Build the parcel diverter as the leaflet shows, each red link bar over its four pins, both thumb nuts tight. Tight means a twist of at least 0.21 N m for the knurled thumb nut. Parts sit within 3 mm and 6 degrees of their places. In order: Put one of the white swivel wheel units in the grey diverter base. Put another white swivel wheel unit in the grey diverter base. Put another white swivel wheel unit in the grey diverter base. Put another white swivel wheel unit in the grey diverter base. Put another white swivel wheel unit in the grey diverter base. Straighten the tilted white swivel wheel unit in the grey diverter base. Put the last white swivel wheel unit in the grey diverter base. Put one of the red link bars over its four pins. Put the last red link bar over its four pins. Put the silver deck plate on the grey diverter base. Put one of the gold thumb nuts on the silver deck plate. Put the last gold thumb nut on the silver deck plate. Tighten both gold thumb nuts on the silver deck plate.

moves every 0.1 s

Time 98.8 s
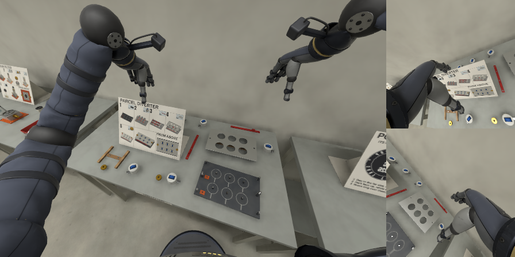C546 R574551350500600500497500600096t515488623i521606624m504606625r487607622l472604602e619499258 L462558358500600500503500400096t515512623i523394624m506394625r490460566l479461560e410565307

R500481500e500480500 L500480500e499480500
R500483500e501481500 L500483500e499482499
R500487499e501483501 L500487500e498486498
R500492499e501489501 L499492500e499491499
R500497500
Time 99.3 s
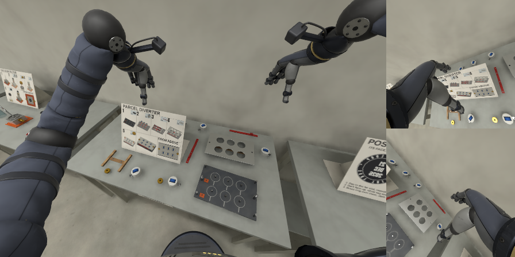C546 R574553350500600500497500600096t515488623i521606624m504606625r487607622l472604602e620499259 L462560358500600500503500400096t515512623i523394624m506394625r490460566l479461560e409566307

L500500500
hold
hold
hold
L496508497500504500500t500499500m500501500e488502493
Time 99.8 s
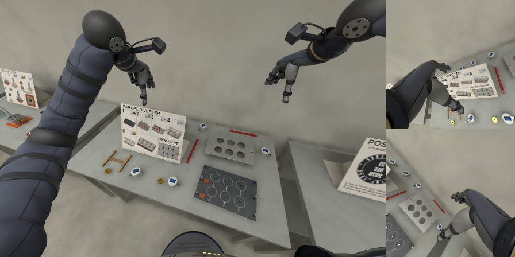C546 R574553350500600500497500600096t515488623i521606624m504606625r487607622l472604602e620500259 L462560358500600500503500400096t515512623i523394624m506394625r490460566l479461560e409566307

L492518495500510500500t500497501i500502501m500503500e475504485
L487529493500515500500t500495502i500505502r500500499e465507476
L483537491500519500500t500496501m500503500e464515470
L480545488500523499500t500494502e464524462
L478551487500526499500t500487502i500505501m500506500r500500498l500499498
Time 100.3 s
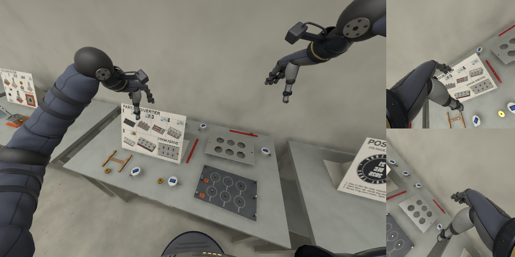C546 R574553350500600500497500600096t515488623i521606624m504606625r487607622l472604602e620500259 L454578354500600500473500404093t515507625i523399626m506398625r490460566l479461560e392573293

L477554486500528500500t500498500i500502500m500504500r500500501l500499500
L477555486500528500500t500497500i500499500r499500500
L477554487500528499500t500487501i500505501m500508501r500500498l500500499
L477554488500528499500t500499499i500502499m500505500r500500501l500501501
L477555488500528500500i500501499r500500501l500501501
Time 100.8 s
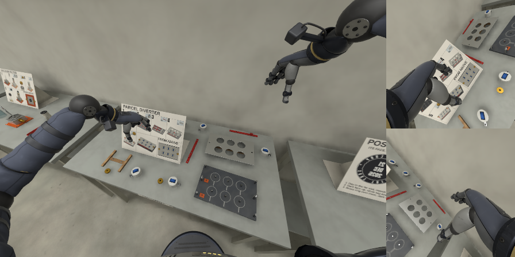C546 R574553350500600500497500600096t515488623i521606624m504606625r487607622l472604602e620500259 L442608347500600500427500431072t515493626i523405627m506407626r490460565l479461558e379583270

L478556487500528500500t500505498i501499498m500502499
L479555486500528500500t500500499i501503500
L478555486500528501500t500496500i500504500m500504500
L479554487500528501500i500505500
L480553488500527500500t500496500i500504500m500504500
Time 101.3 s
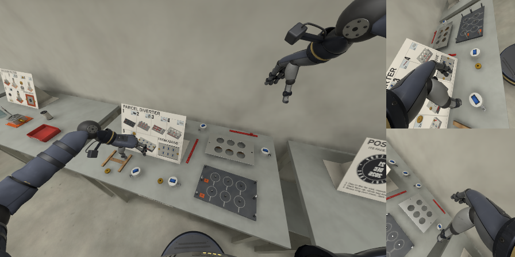C546 R574553350500600500497500600096t515488623i521606624m504606625r487607622l472604602e620500259 L431636340500600500404500472073t515496624i524407626m506410625r490460566l478461560e379590264

L483547490500523500500i500504500
L486540492501518500500t500493500m500504500r500500499l500500499
L491530495501512501500t501484499i499508500m500508499r500500497l501500497
L496521497500506501500t500501500i500502500m501500500r500500501l501500500
L499510499r500500501
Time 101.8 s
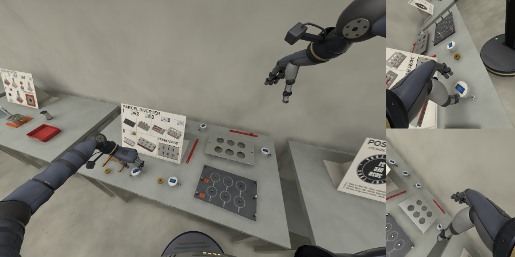C546 R574553350500600500497500600096t515488623i521606624m504606625r487607622l472604602e620500259 L423659336500600500400500507053t516484624i523416626m506417625r490460564l479461558e384596266

L500503500m500496501
hold
hold
hold
hold
L500506501
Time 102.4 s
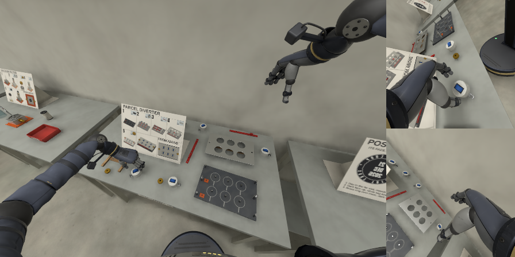C546 R574553350500600500497500600096t515488623i521606624m504606625r487607622l472604602e620500259 L423660336500600500400500507065t515493624i524414626m506413625r490460566l479461560e385596266

L500513501
L500518501
L500519501
L500517500
L500513499500501500500t500495500i500504500m500504500
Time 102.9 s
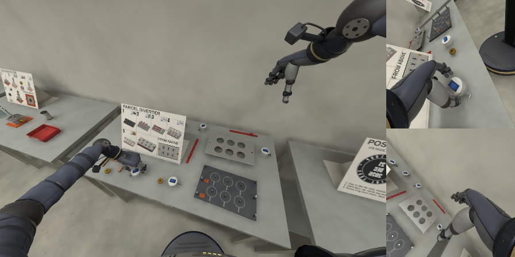C546 R574553350500600500497500600096t515488623i521606624m504606625r487607622l472604602e620500259 L423669336500600500400500507065t515493624i524414626m506413625r490460566l479461560e388600267

Lt500494500m500505500
Li500505500m500505500
L500500500t500495500i500505500m500505500
Lt500496500i500505500m500505500
Lt500496500i500505500m500505500
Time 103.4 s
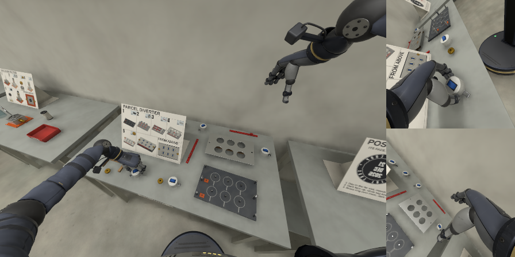C546 R574553350500600500497500600096t515488623i521606624m504606625r487607622l472604602e620500259 L423670336500600500400500508049t515485624i524422626m506422626r490460566l479461560e389600268

Lt500496500i500505500m500505500
Lt500501500i500505500m500505500
Li500500499m500505500
Lt500495499i500502499m500502499
L500498500t501484498i499506499m500504498r500499498l500499498
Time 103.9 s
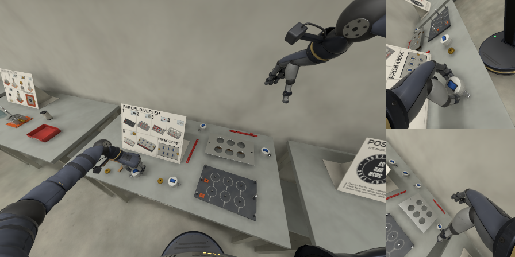C546 R574553350500600500497500600096t515488623i521606624m504606625r487607622l472604602e620500259 L423670336500600500400500508045t515485624i524425625m506426625r490460566l479461559e389600268

L500490500t502475496i499511499m500508497r500500497l500500497
L500479500t502475495i499513498m500511497r500500497
L502468500500499500500t502475494i499515497m500512496r500500497l501500497
L509462500500498500500m500513496r500500497e487485497
L526467499500495500500r500500497l501499498
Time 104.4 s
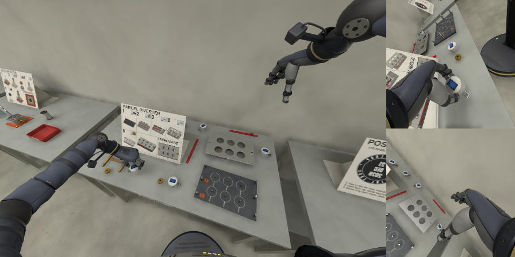C546 R574553350500600500497500600096t515488623i521606624m504606625r487607622l472604602e620500259 L425657336500600500400500506042t515483624i524425625m506426625r490460561l479461555e384596266

L545478497500491500500r500500497l500500498
L556490496500489500500
L560496497500488499500r500499497l500500498
L561499497500488499500
L561500495500488500500
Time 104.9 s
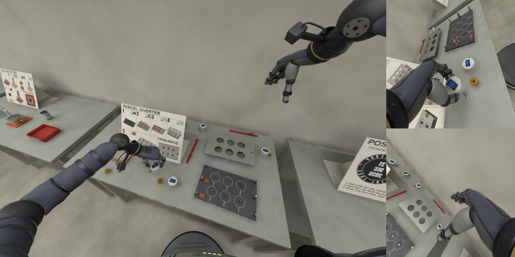C546 R574553350500600500497500600096t515488623i521606624m504606625r487607622l472604602e620500259 L457651334499600500401499484042t515483624i524425625m506427625r490459557l479460552e388600268

L560500496500488500500r499499499l500499499
L559499496500487499500
R500500500 L559499496500487499500
L560500496500488500500m499512497r500498499l500499499
L560499497501488500500
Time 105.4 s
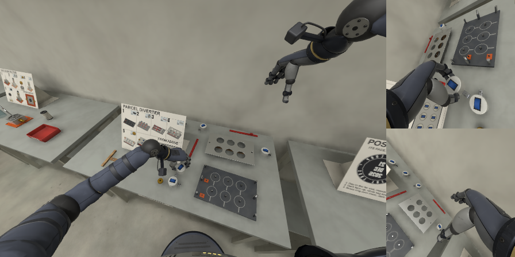C546 R574553350500600500497500600096t515488623i521606624m504606625r487607622l472604602e620500259 L491652332500600500408499461042t515483624i524425625m506427625r490458556l478459551e404610275

L560499497501488500500
L560499496500488500500
L560499496500488500500
L559500496500488500500
L555504497501488500500
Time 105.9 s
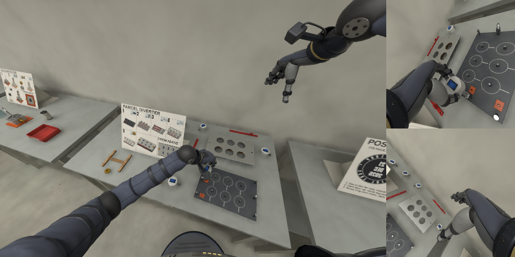C546 R574553350500600500497500600096t515488623i521606624m504606625r487607622l472604602e619500259 L524652330500600499419499441042t515483624i524425625m506427625r490457556l478458551e432619280

L543513497501491500500
L529521497500494500500
L515522498
L505518499
L499510500501500499500
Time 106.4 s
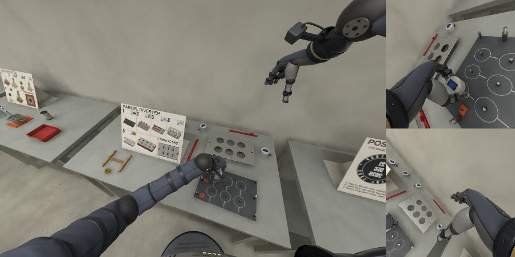C546 R574553350500600500497500600096t515488623i521606624m504606625r487607622l472604602e619500259 L535661329499600499424499435042t515483624i524425625m506427625r490457556l478458551e446622277

L499503500
hold
hold
L497502499499500499500
L495505498498499497500
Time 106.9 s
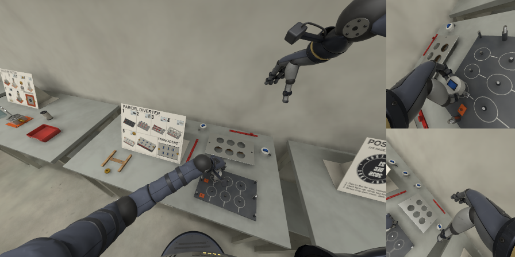C546 R574553350500600500497500600096t515488623i521606624m504606625r487607622l472604602e619500259 L534662329501600499424500435042t515483624i524425625m506427625r490457556l478458551e445622277

L496507499
L498508499
L500508500
L500508500
L500505500
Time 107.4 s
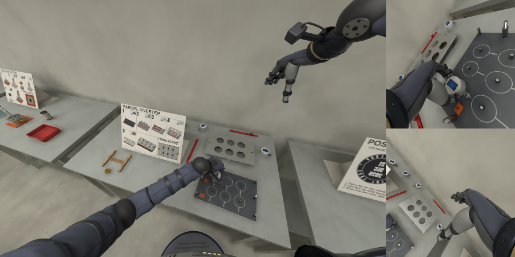C546 R574553350500600500497500600096t515488623i521606624m504606625r487607622l472604602e619500259 L534666329503600498425501434042t515483624i524425625m506427625r490457556l478458551e444623275

hold
hold
hold
R506500492500499500500 Lt501481497i498511498m500509498
R514500483500498500500 L500498499t500494499i499504499m500503499
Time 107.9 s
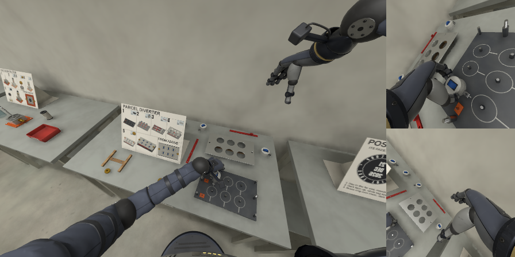C546 R576553348500600500496500600096t515488623i521606624m504606625r487607622l472604602e621501257 L534667329503600498425501434043t515483624i524425625m506426626r490457556l478458551e445623274

R522499473500497500500 L500489499t500501500i500499500m500499500
R527499465500497500500 L499480499t500502500i501498500m500498500
R529499461500496500500 L492476498500496500500t500503500i500497500m500497500
R531500460500496500500 L484477497500491500500t501500500i500499500m500499500
R526500465499496500500 L479484497499489501500t500504500i500495500m500494500r500501502l500501501
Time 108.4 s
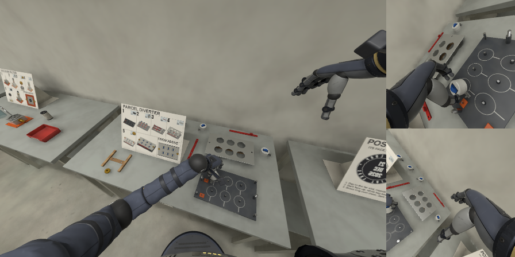C545 R591553329499600501489499599096t515488623i521606624m504606625r487607622l472604602e636523241 L529656328503600499431501428049t516486624i524422625m506423626r490457556l478458551e442624275

R519500473499497499500 L477493497499488501500t500507500i500492500m500491500r500502504l500501504
R516501479499497499500 L476499497500487501500r500503505l501502506
R514501481499497499500e502574532 L474500498500486501500r500501506
R515501482e495560531 L476500498499487501500t500499500i499500500m501499500l500500502e488504488
R518509478498498499500 L470500496499484501500t500501500i499500500m501499500r500500504l500500502
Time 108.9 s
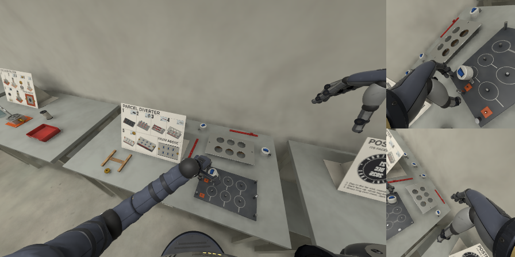C546 R599553317499600501484498599096t515488623i521606624m504606625r487607622l472604602e640561250 L515655326502600498451500413062t515492624i524414625m506415626r490459563l478460557e435627267

R521519473498497499500 L461499494500479501500r500500502
R522527471499497499500e487550494 L455500492500475501500t500501500i500499500r500500502
R519539475499498499500e488546472 L449500493500472501500r500500501l501500501
R515553479499498499500e484547459 L445501492500469502500m500499500l501500501
R514558482499498499500e481544448 L448502493500471502500
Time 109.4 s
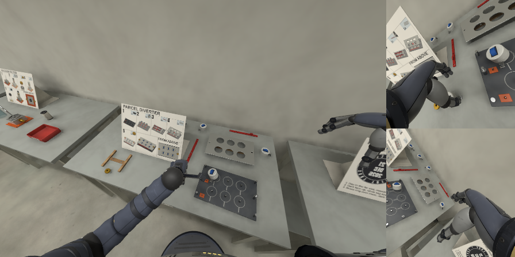C546 R609575305499600501479499598096t515488623i521606624m504606625r487607622l472604602e631591245 L488655323501600499501499400064t515493624i523414625m507414626r490460566l479461559e427630253

R514556484e481531440 L455504495500475502500l500500501
R512549485499499499500e483517441 L469508497500483501500
R510542487e483511451 L482512498500490501500
R507532491500499500500e484511469 L493509499
R505522495 L498504500500499501500
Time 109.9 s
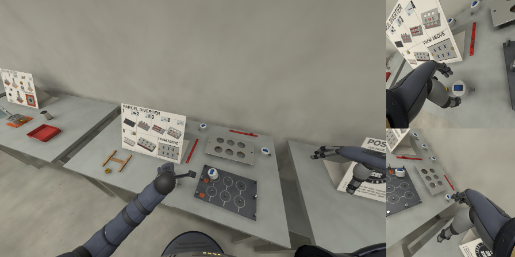C545 R615598298500600500477500597096t515488623i521606624m504606625r487607622l472604602e621602218 L477659322500600500524500403064t515493624i524414625m507413626r490460566l479461559e423630246

R503512498
hold
hold
hold
hold
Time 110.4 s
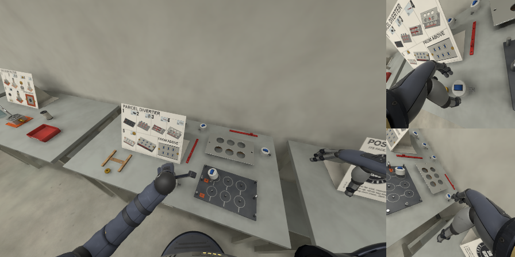C546 R615600297500600500477500597096t515488623i521606624m504606625r487607622l472604602e619604216 L476659321500600500524500403064t515493624i524414625m507413626r490460566l479461559e423630245

L500506501
L499514501
L498518501
L498518500
L499516500
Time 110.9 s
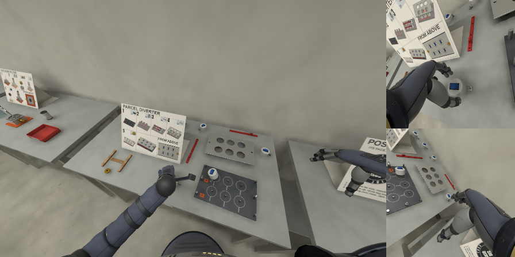C546 R615600297500600500477500597096t515488623i521606624m504606625r487607622l472604602e619604216 L476667322500600499524499403064t515493624i524414625m507413626r490460566l479461559e423630243

L500513500t500496500i500504500m500504500
L500507500t500495500i500505500m500505500
Lt500495500i500505500m500505500
Lt500496500i500505500m500505500
Lt500496500i500505500m500506500
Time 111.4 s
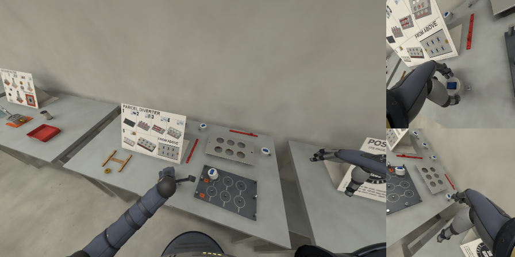C546 R615600297500600500477500597096t515488623i521606624m504606625r487607622l472604602e619604216 L476670322500600500524500403053t515487624i523419625m507419626r490460566l479461559e423630242

Lt500496500i500505500m500506500
Lt500496500i500505500m500506500
Lt500501500i500505500m500506500
Li500505500m500501499
Lt500491499i500503499m500504498r500500499l500500499
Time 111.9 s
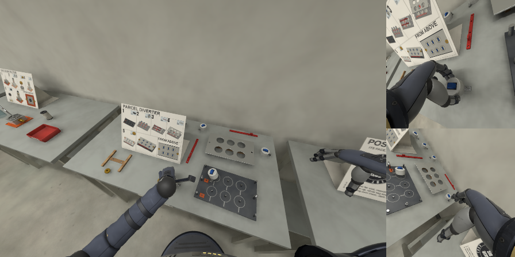C546 R615600297500600500477500597096t515488623i521606624m504606625r487607622l472604602e619604216 L476670322500600500524500403046t515487624i524427626m507426625r490460566l479461559e423630242

L500499500t501479497i499505499m499507498r500500497l500500497
L500491500t502472494i499509498m499511497l501500497
L500480500i499510498r500500497
L502469499500501500500i499513497m500514496r500500497l501499498e499498509
L507463498500504500500l501500498e499498513
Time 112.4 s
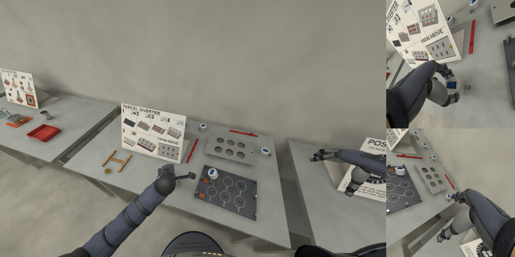C546 R615600297500600500477500597096t515488623i521606624m504606625r487607622l472604602e619604216 L477660322500600500522500403042t516483624i524426625m506425625r490460561l479460556e423630244

L522468495500515500500r500500497l500500498
L537478491500526500500t501475495l500500498
L544489488500531500500r500499497l500500498
L547496488500533500500
L548499488500533499500t502474494r500499498l500499498
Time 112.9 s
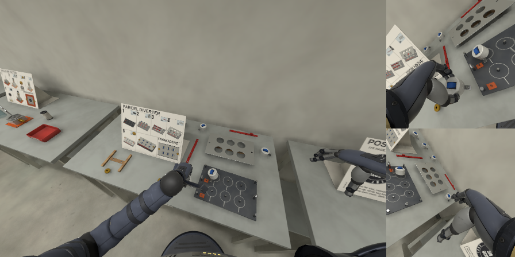C546 R615600297500600500477500597096t515488623i521606624m504606625r487607622l472604602e619604216 L498651316499600500471500404042t515483624i524426625m506426625r490459558l479460553e424629253

L548500488500534499500e505495524
L547500488500534499500
L547501488499533499500i498512498r499499499l500499499
L548500488499533499500
L548500488500534499500
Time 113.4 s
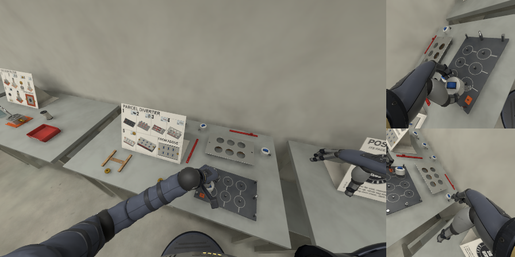C546 R615599297500600500477500597096t515488623i521606624m504606625r487607622l472604602e619604216 L522651310499600500423499436042t515483624i524426625m506426625r490458556l478458551e431626267

L547501488500533499500
L544503488500531499500
L535512491500525499500
L525521494499517499500
L514522497499509499500
